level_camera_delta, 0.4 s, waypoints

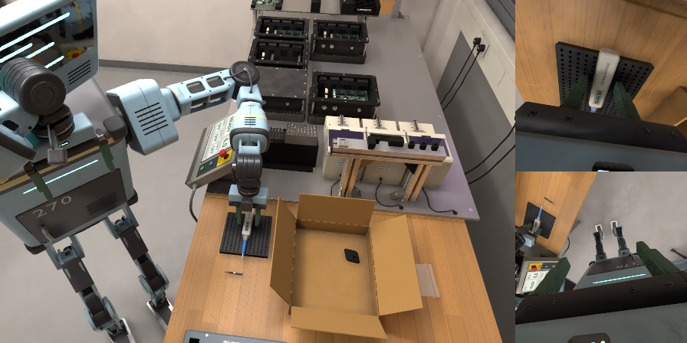R -339 538 487, 0 100 0, -79 0 -62, 110. L -25 958 694, -2 99 -17, 99 0 -13, 44. Camera 1851, 0 73 69, 100 0 0

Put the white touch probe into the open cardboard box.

R500500500 L499504501500501500460
